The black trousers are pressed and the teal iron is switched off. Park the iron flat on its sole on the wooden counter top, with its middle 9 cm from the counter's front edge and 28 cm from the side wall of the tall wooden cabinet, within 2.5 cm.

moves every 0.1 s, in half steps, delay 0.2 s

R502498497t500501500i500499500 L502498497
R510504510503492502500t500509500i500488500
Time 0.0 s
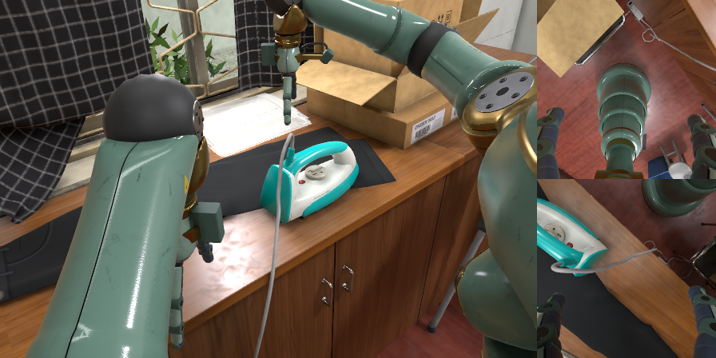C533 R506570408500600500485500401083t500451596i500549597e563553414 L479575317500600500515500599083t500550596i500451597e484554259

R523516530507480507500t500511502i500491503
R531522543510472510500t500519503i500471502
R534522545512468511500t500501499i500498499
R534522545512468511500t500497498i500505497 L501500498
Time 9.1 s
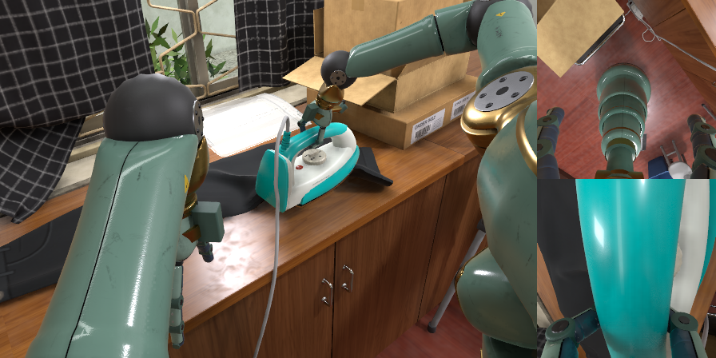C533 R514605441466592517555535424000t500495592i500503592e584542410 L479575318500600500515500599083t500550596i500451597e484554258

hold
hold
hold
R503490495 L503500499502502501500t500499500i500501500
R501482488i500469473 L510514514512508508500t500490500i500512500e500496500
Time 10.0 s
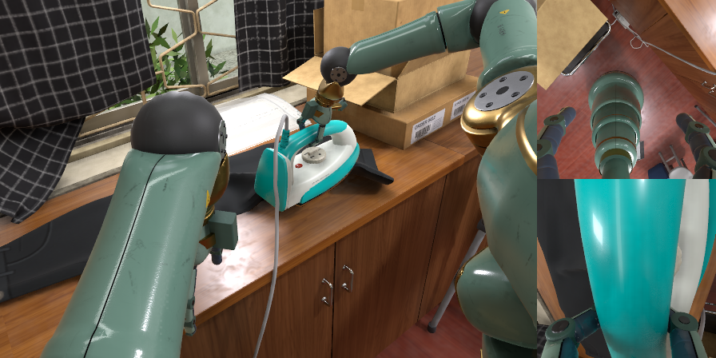C533 R514601438466592518555535424000t500495592i500503592e585541410 L481580324492599513524489596063t500537598i500463600e484553257

R494464467 L517534539525516517500t500505498i500492497
R493462464 L517534539525516517500t500498500i500502499
R495462465 L518536537525518517500t500480499i500530496
R495464465 L518536537525518517500t500499500i500499500
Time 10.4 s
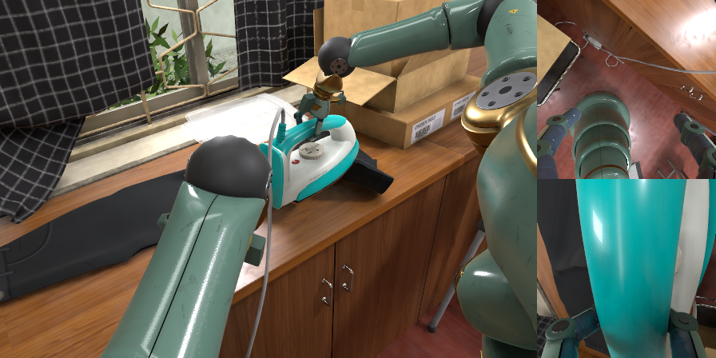C533 R512596432466592518555535424000t500495592i500503592e587541409 L484587332483594530537478590066t500539597i500462597e484558257

R493466464 L516534537525518517500i500492499
R493468461 L516534537525518517500
R491470460 L517536539525516517500i500493499
R492472458 L517536539525516517500
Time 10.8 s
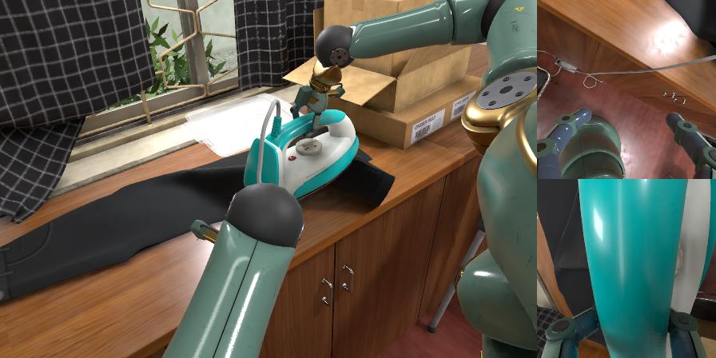C533 R510589424466592518555535424000t500495592i500503592e587540409 L487596343477582552554467577060t500537597i500465597e485568259

R492472458 L516534537525518517500
R492472458 L516534537525518517500e522556508
R492474458 L516536537525516517500
R494476462 L517536539525516517500
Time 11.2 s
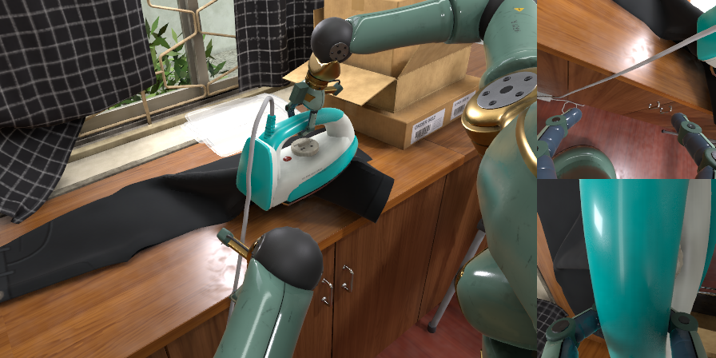C533 R508585416466592518555535424000t500495592i500503592e586540409 L490603351475570567567462564064t500538597i500463597e487576260

R495478465 L516536537525518517500
R495480468 L516534537525518517500
R496482471 L515530535523516516500e551570513
R499486480 L511518520515510510500e548560508
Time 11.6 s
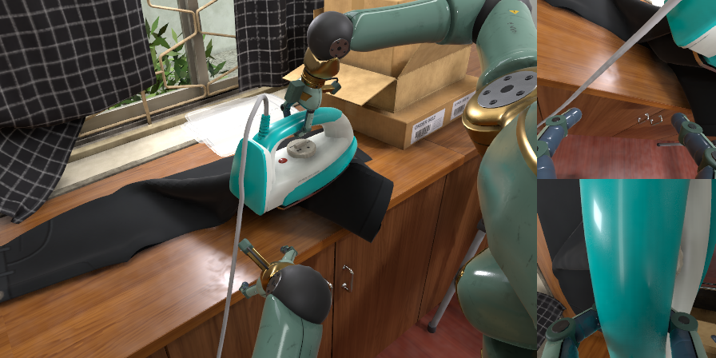C533 R505581408466592518555535424000t500495592i500503592e583542411 L494612362478550584580461545064t500538597i500463597e495590263

L505506503
R502492497
hold
hold
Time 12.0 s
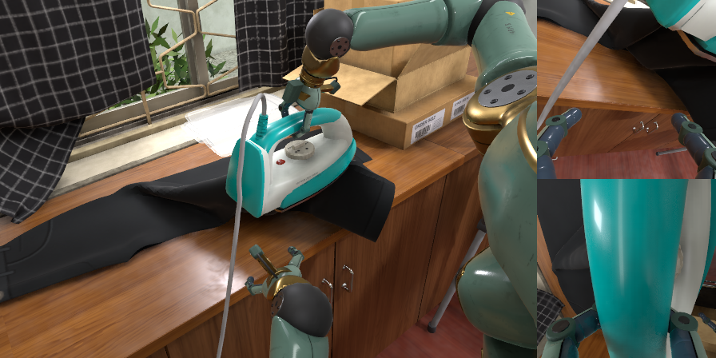C533 R505580406466592517555535424000t500495592i500503592e581542411 L495614364480544588584462538064t500538597i500463597e501598263

hold
R504494498 L502496497
R504496498 L503496495
Rt500522481i500469474
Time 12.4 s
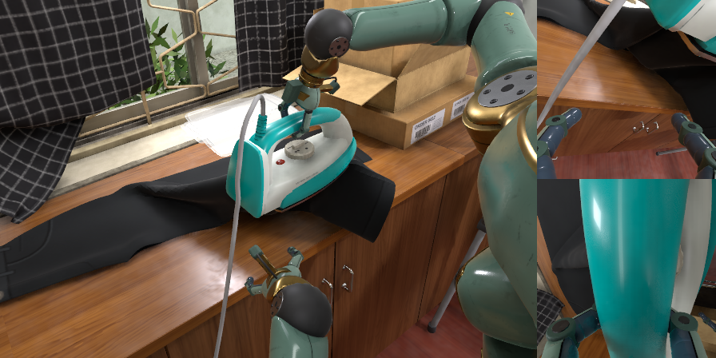C533 R505580406466592517555535424000t500495592i500503592e581542411 L495614364480544588584462539064t500538597i500463597e501598263

hold
hold
hold
hold
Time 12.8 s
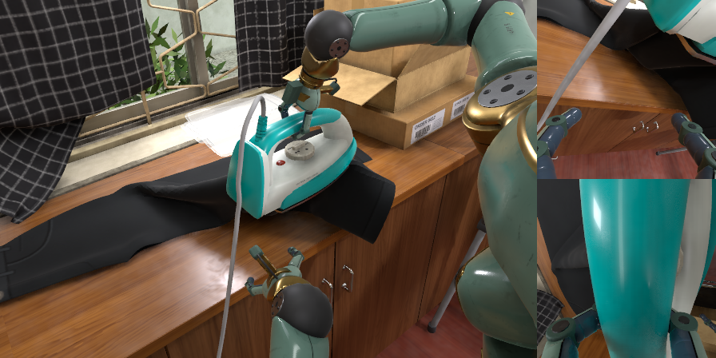C533 R505581406466592517555535424000t500496592i500503592e581542411 L495614364479544588584462539064t500538597i500463597e501598263

hold
hold
hold
hold
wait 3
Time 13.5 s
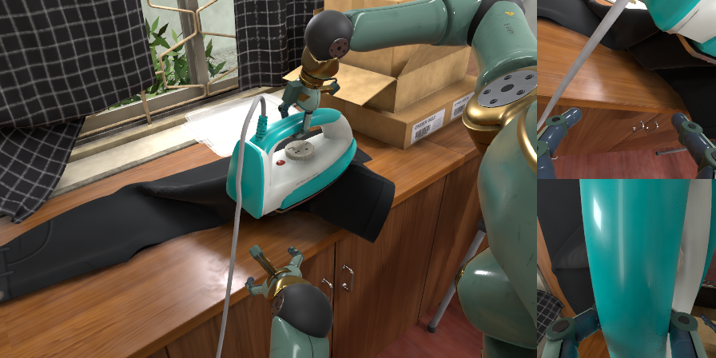C533 R505581406466592517555535424000t500496592i500503592e582542411 L495614364480544588584462539064t500538597i500463597e501598263

hold
R501474488 L497510505502502501500e507510507
R498456479 L490522510503504502500e515518513
R495450472 L489526512504504501500e517516514
R493450468 L491524513504504501500e515514517
R493456461 L493516517e511510522
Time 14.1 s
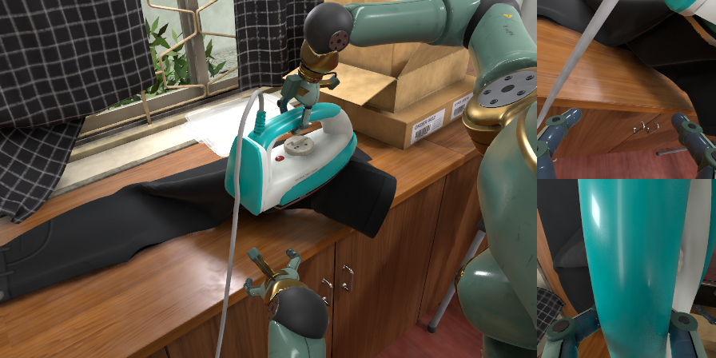C533 R504577404466592517555535424000t500496592i500503592e580543412 L494617366481543588585462537064t500538597i500463597e503600264

R493464454 L495510518e507506525
R493470454 L496508519e506502526
R492476458 L496506517e506502523
R496484473 L499502509e501500516
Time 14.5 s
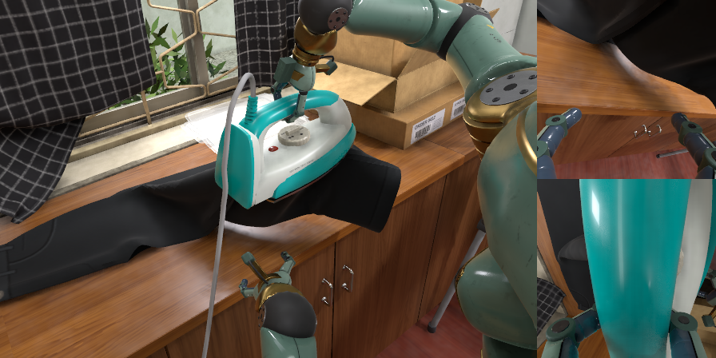C533 R502568396466592517555535424000t500496592i500503592e571548414 L492621370482541589586462535064t500538597i500463597e505602268

hold
hold
hold
L501498498
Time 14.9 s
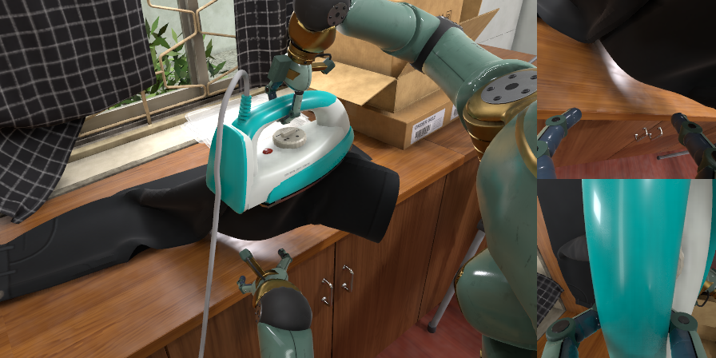C533 R500566391466592517555535424000t500496592i500503592e564551414 L491622372482541589586462535064t500538597i500463597e506603271

hold
hold
hold
hold
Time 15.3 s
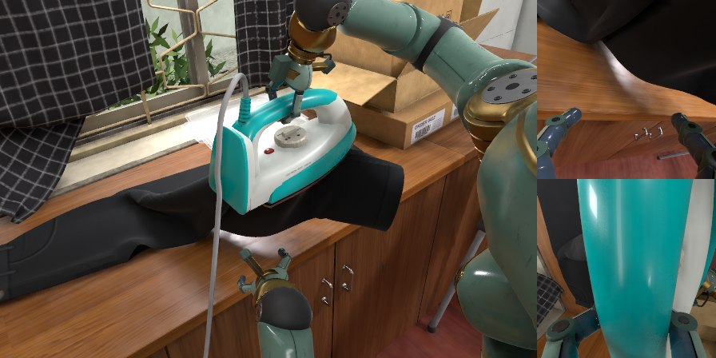C533 R500566391466592517555535424000t500496592i500503592e564551414 L491622373482541589585462535064t500538597i500463597e506603271

hold
hold
hold
hold
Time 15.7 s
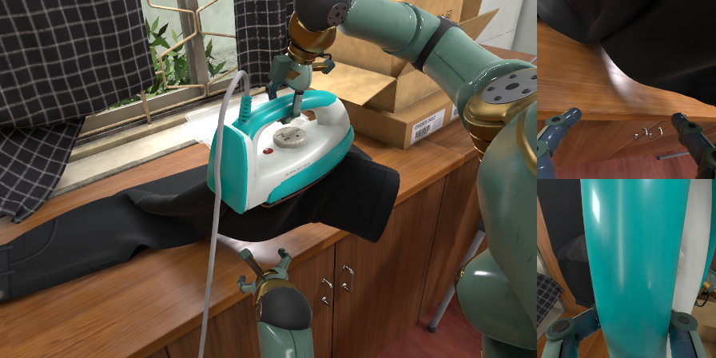C533 R500566391466592517555535424000t500496592i500503592e564551414 L491622373482541589585462535064t500538597i500463597e506603271

hold
hold
hold
hold
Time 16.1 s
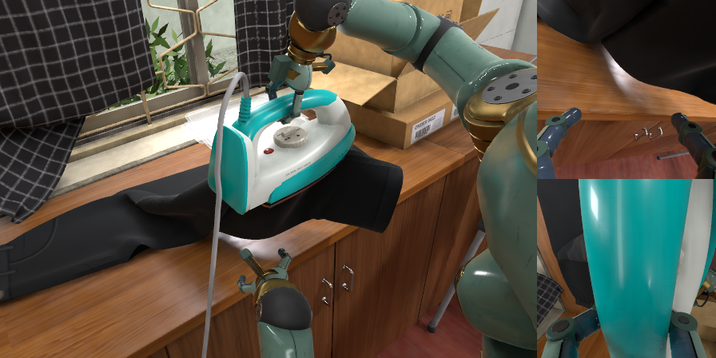C533 R500566391466592517555535424000t500496592i500503592e564551414 L491622373482541589585462535064t500538597i500463597e506603271

hold
hold
hold
hold
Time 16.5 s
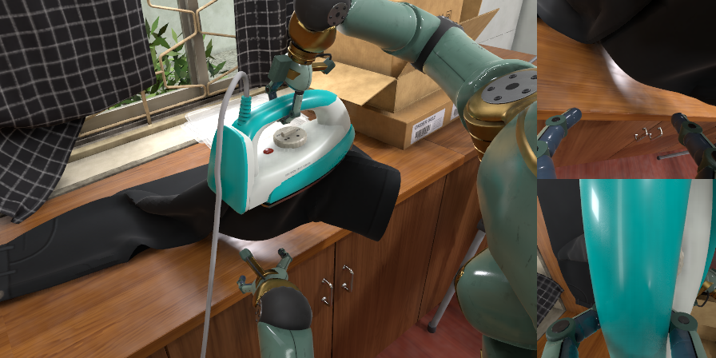C533 R500566391466592517555535424000t500496592i500503592e564551414 L491622373482541589585462535064t500538597i500463597e506603271

hold
hold
hold
R508490488 L494494515504502512500t500502499i500498500
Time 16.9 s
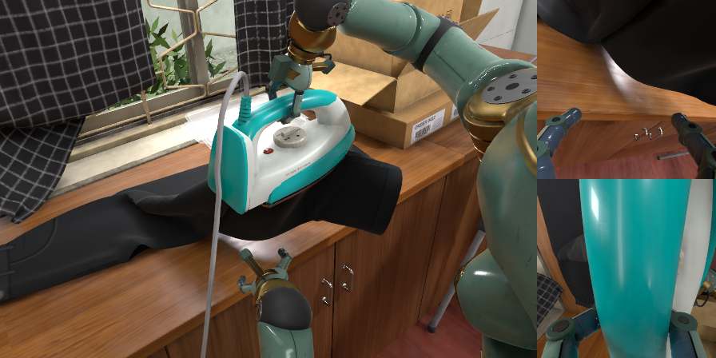C533 R500566391466592517555535424000t500496592i500503592e564551414 L491622373482541589585462535064t500538597i500463597e506603271

R512486482 L485490536509504523500t500503499i500497500e510500538
R514486480 L482490544510506528500t500503500i500497500e514502546
R514486480 L483490542508506527500e510496548
R514488480 L481488542507504522500e505486549
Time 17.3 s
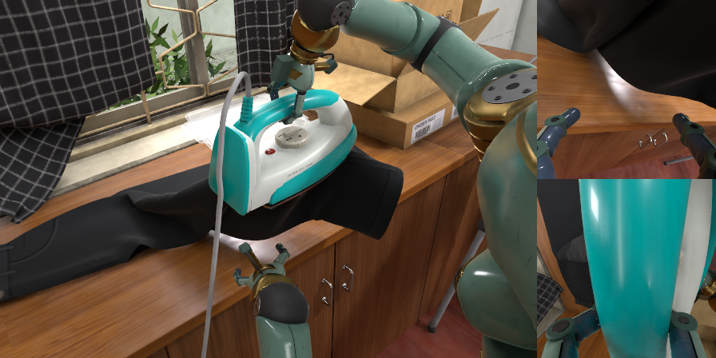C533 R501566389466592518555535424000t500496591i500503592e563551414 L489621377480537591589468532067t500539596i500462597e507603275

R515486479 L479488544506504516500e501478552
R515486479 L479488544503502509500e496470555
R515486479 L478488543e493462556
R514486480 L480488540
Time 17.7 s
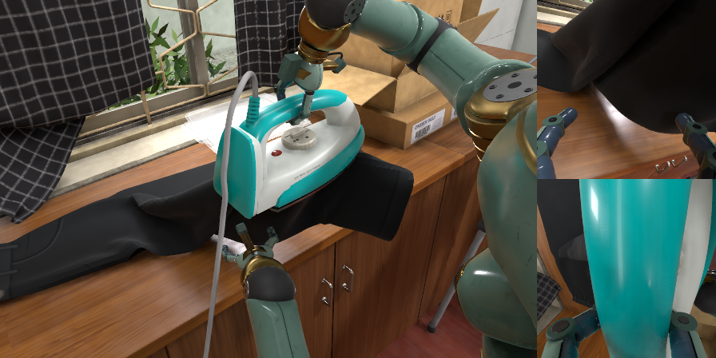C533 R504564386466592518555535424000t500496591i500503592e562552414 L484619387478528593595482527070t500541597i500460597e509601285

R514486480 L486488531
R509490487 L491490516
R505492493
hold
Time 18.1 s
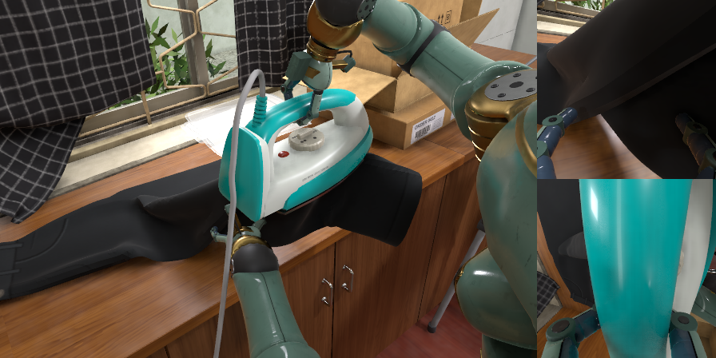C533 R506563382466592518555535424000t500496591i500503592e559552414 L479617397478528594595483527070t500541597i500460597e507591297

hold
hold
hold
L507496497
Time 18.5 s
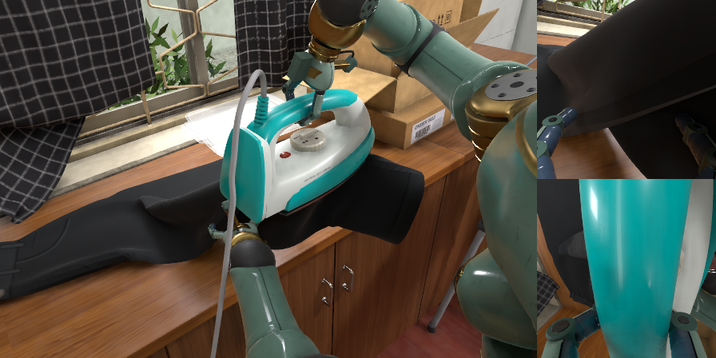C533 R506563381466592517555535424000t500496591i500503592e559552414 L479617397478528594595483527070t500541597i500460597e507591297

hold
L505496496
hold
hold
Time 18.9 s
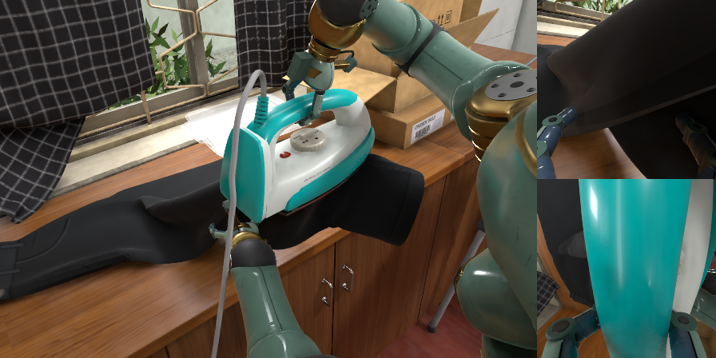C533 R506563381466592517555535424000t500496591i500503592e559552414 L479617397478528594595483527070t500541597i500460597e507591297

hold
hold
hold
hold
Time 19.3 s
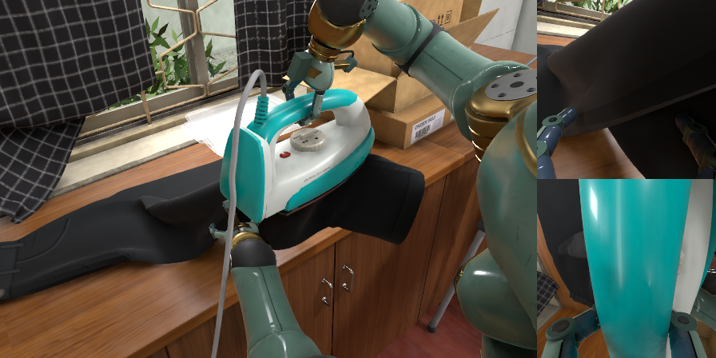C533 R506563381466592517555535424000t500496591i500503592e559552414 L479617397478528594595483527070t500541597i500460597e507591297

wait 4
L499478509t500495500i500505500
L495462518
L497472512i500505500
Lt500498500i500505500
Li500505500
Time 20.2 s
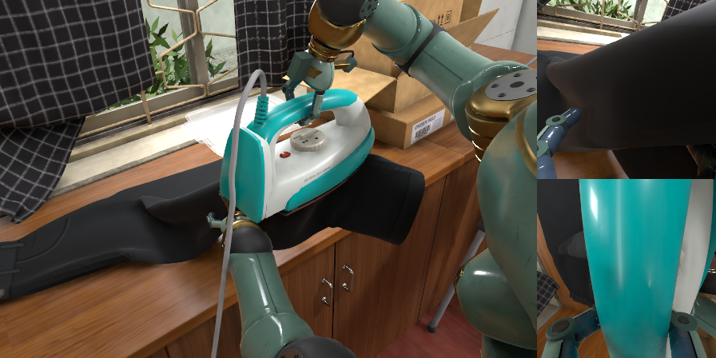C533 R506563381466592517555535424000t500496591i500503592e559552414 L478613400478528594595483527062t500537597i500464597e506588300

L503496495t500501500i500505500
Lt500503500i500505500
Li500505500
Li500505500
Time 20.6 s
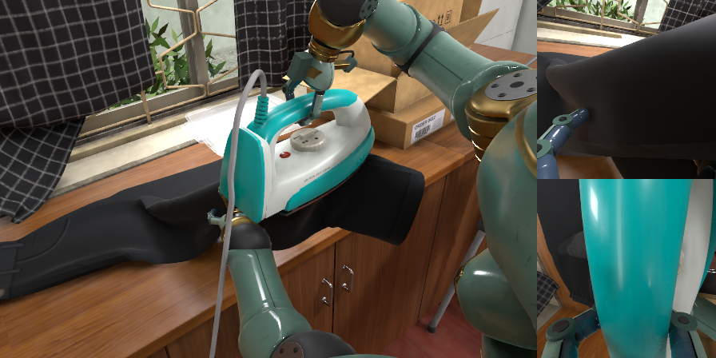C533 R506563381466592517555535424000t500496591i500503592e559552414 L478612400478528594595483527056t500536597i500469597e506587301

Li500505500
Li500505500
Li500505500
Li500505500
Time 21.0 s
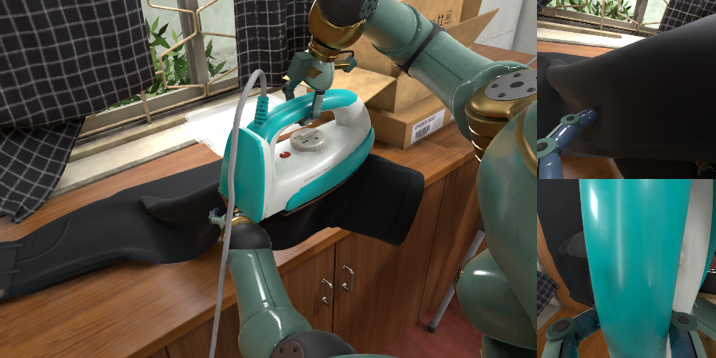C533 R506563381466592517555535424000t500496591i500503592e559552414 L478612400478528594595483527052t500539597i500476597e506587301

Li500505500
Li500505500
Li500505500
Li500505500
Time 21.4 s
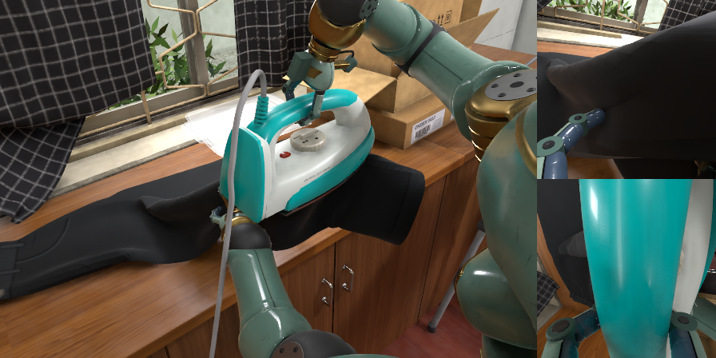C533 R506563381466592517555535424000t500496591i500503592e559552414 L478612400478528594595483527047t500539597i500481597e506587301

Li500505500
Li500505500
Li500505500
Li500505500
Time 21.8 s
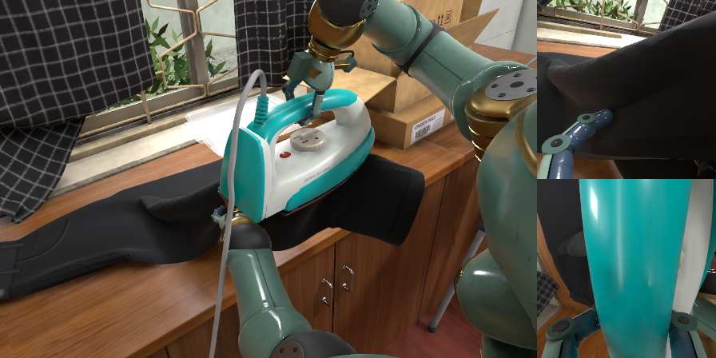C533 R506563381466592517555535424000t500496591i500503592e559552414 L478612400478528594595483527042t500539597i500486597e506587301

Li500505500
Li500505500
Li500506500
Li500506500
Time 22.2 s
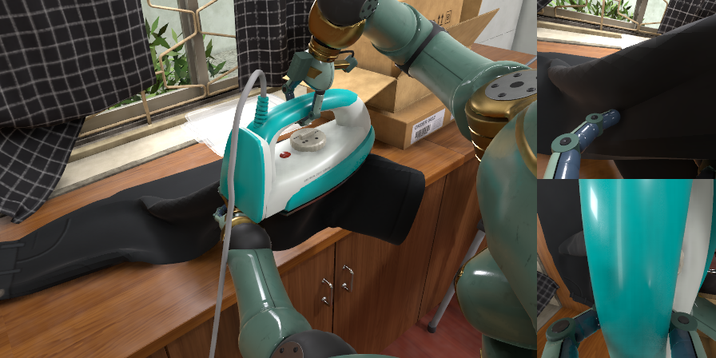C533 R506563381466592517555535424000t500496591i500503592e559552414 L478612400478528594595483527037t500539597i500491597e506587301

Li500506500
Li500506500
Li500506500
Lt500482499i500516490
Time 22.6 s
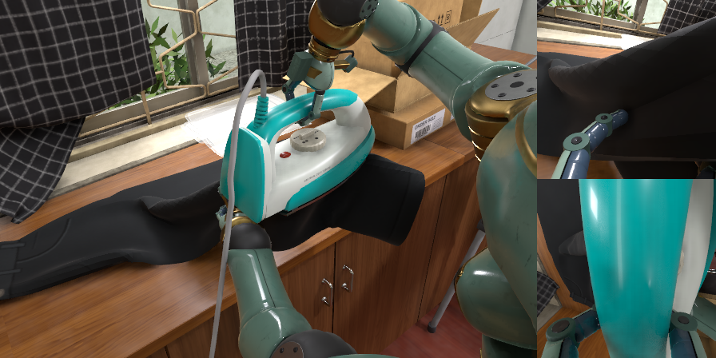C533 R506563381466592517555535424000t500496591i500503592e559552414 L478612400478528594595483527031t500539597i500497598e506587301

Lt500465493i500530471
Lt500457482i500532452
Lt500467481i500525465
Li500525466
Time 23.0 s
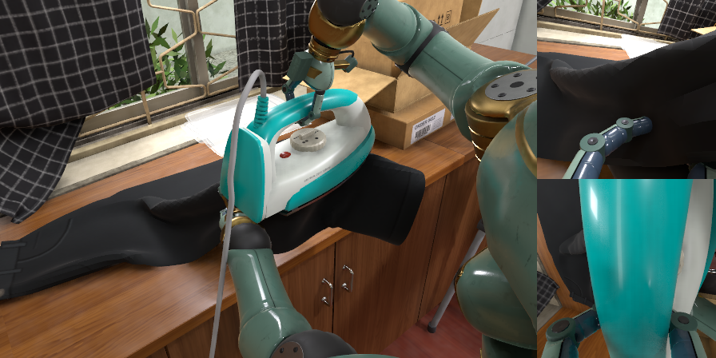C533 R506563381466592517555535424000t500496591i500503592e559552414 L478612400478528594595483527000t500522596i500512589e506587301

hold
hold
hold
Lt500468481
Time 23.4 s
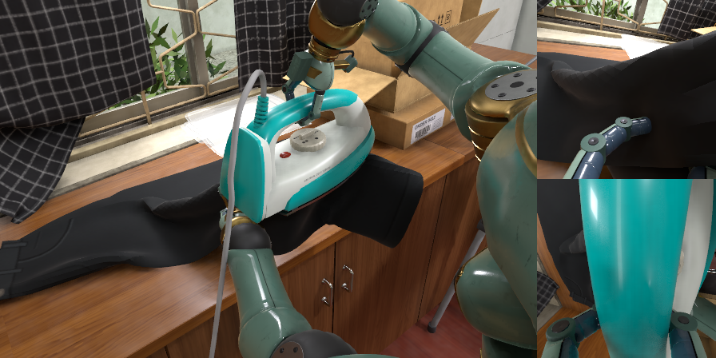C533 R506563381466592517555535424000t500496591i500503592e559552414 L478612400478528594595483527000t500521595i500512589e506587301

hold
hold
hold
hold
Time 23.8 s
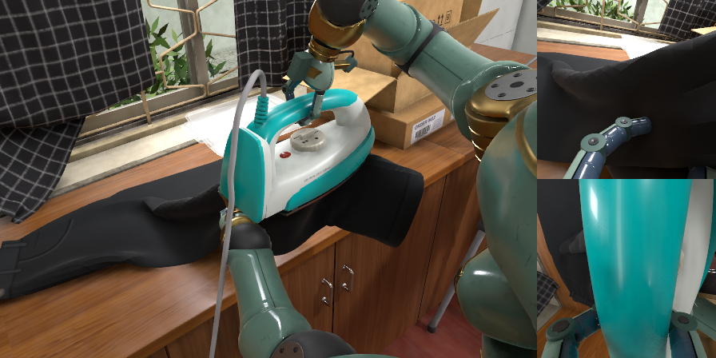C533 R506563381466592517555535424000t500496591i500503592e559552414 L478612400478528594595483527000t500521595i500512589e506587301

hold
hold
hold
hold
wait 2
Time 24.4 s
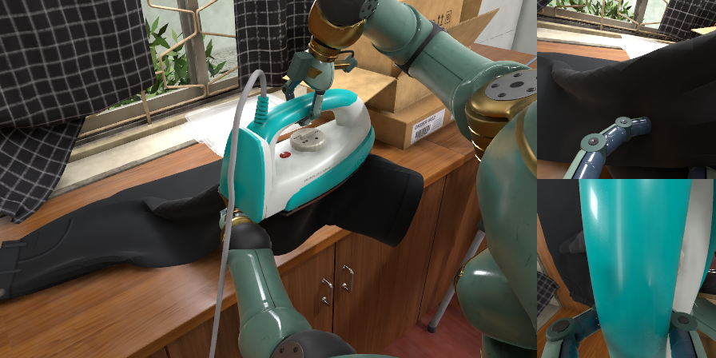C533 R506563381466592517555535424000t500496591i500503592e559552414 L478612400478528594595483527000t500521595i500512589e506587301

R503492499 L506500495
R494490515 L510514490
R486488531 L516530484
R482488541 L520540482
R481488545 L521542480
R483488546 L519542479
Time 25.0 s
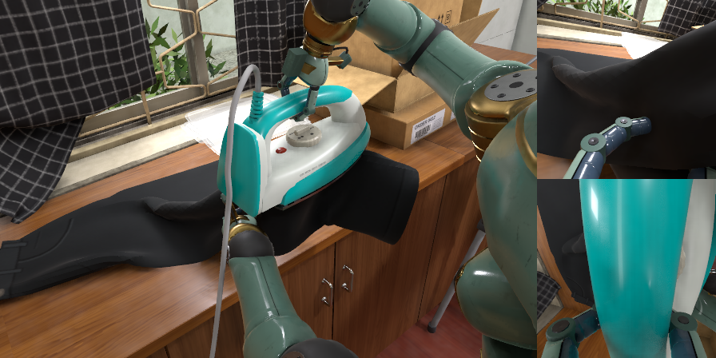C533 R504562385466592517555534424000t500496591i500503592e560552414 L479616399478528593595483528000t500521595i500512589e507590299

R484486545 L518544481
R484482545t500522483i500469468 L518548481
R486480541 L517548482
R502492497500500500500 L502496497500500500500i500524467
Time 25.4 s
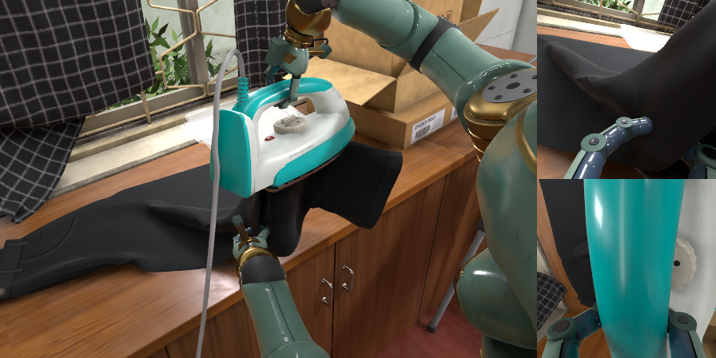C533 R499562397467593517556534424000t500496593i500503592e563551414 L483626396478527594595482527000t500522595i500513589e512596297

Rt500522480i500469467
hold
hold
Rt500522481i500469468
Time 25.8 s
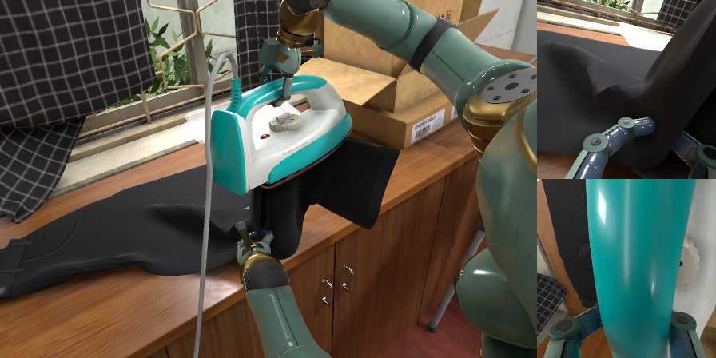C533 R498563399467593517556534424000t500496593i500502592e563551414 L484626396478526594595482527000t500522595i500514589e511596297

hold
R505490496
hold
hold
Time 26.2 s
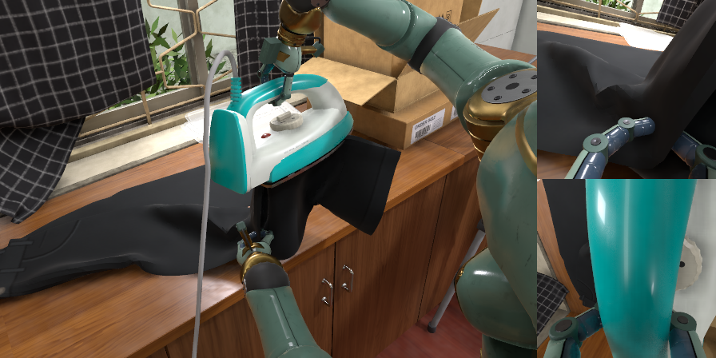C533 R498563399467593517556534424000t500496593i500502592e563551414 L484626396478526594595482527000t500522595i500514589e511596297

hold
hold
hold
hold
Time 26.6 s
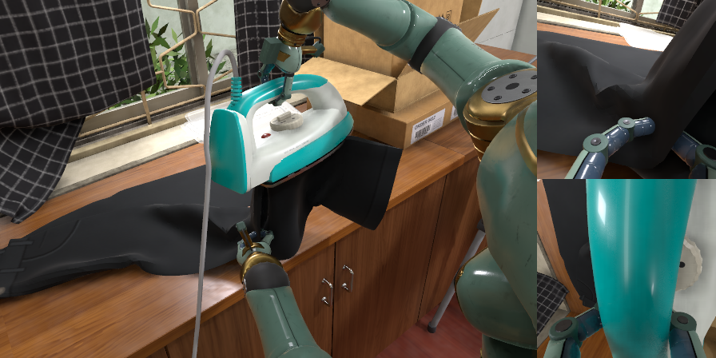C533 R498563399467593517556534424000t500496593i500502592e563551414 L484626396478526594595482527000t500522595i500514589e511596297

hold
hold
hold
hold
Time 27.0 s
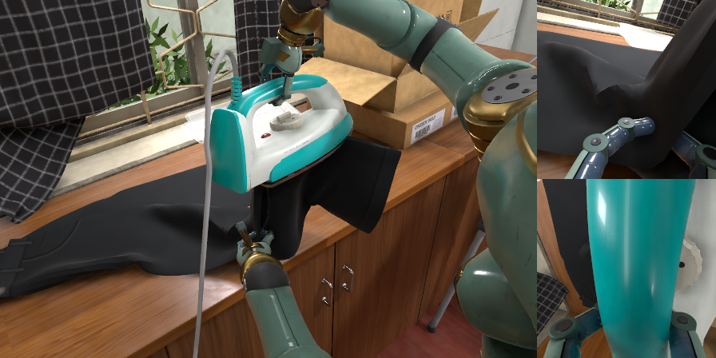C533 R498563399467593517556534424000t500496593i500502592e563551414 L484626396478526594595482527000t500522595i500514589e511596297

hold
hold
hold
hold
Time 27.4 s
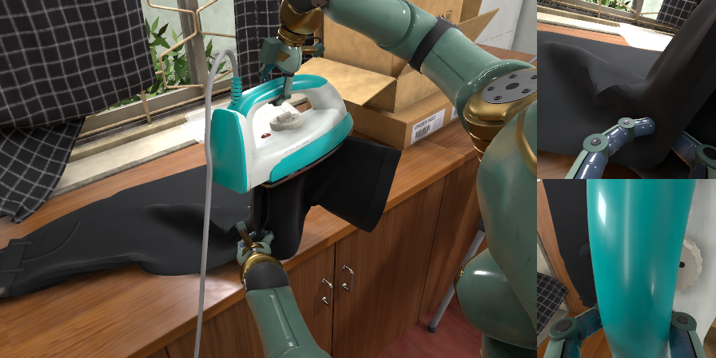C533 R498563399467593517556534424000t500496593i500502592e563551414 L484626396478526594595482527000t500522595i500514589e511596297

hold
hold
hold
hold
hold
